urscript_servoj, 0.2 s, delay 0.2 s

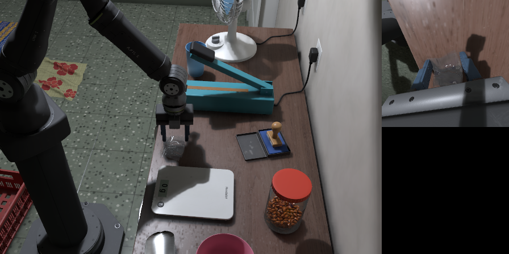R joints -42 38 99 0 43 82, 382 327 833, 0 0 -100, 63 77 0, 59. Camera 1104 -221 1759, -55 46 -70, 64 77 0
servoj([-0.7355, 0.6680, 1.7207, -0.0041, 0.7523, 1.4229])
rq_move(117)

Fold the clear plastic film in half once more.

servoj([-0.7334, 0.6335, 1.8000, -0.0049, 0.7079, 1.3141])
